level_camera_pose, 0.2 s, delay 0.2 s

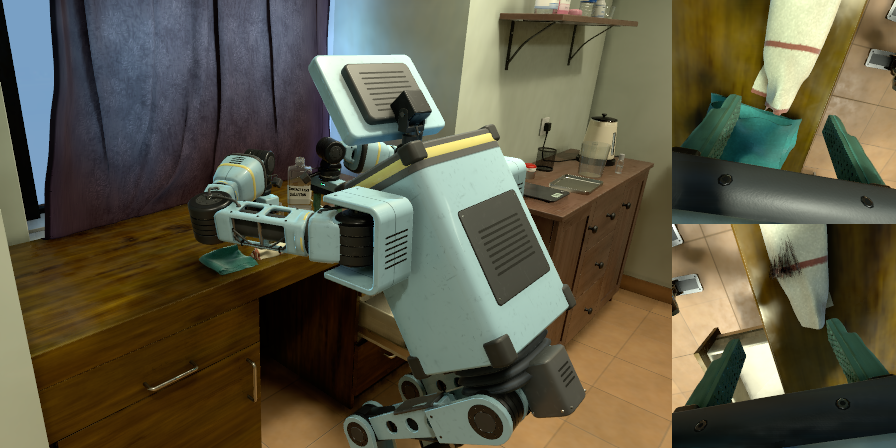R -9 558 1534, -2 100 2, -73 -3 69, 76. L -196 564 1380, 0 100 0, 73 0 -69, 76. Base. Camera 1399, 1 36 93, 100 -4 0
R498640634498600502427497569076 L451641595500600500573500431076 B500500500

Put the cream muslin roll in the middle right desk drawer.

R491642638500600500427500569076
